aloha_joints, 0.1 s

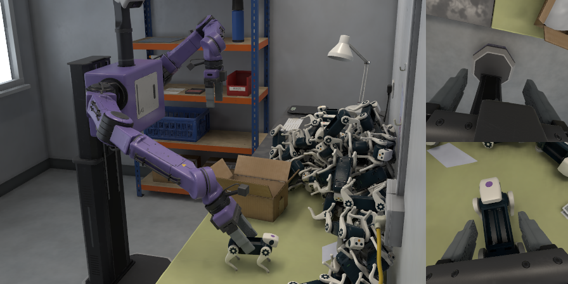R joints 84 58 71 46 116 44 -48, 676 -563 828, 61 9 -79, 15 -99 0, 68. L joints 133 22 72 104 98 99 -137, 398 16 1069, 0 0 -100, 0 -100 0, 94. Torso joints 703. Camera 985 -1773 1512, -30 90 -31, 95 31 -3
[2.328, 0.387, 1.263, 1.823, 1.719, 1.728, -2.392, 1.00, 1.475, 1.008, 1.248, 0.795, 2.017, 0.775, -0.832, 0.72, 0.703]

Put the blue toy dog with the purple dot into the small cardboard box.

[2.328, 0.387, 1.264, 1.824, 1.719, 1.728, -2.391, 1.00, 1.426, 0.951, 1.274, 0.707, 2.058, 0.775, -0.879, 0.72, 0.703]
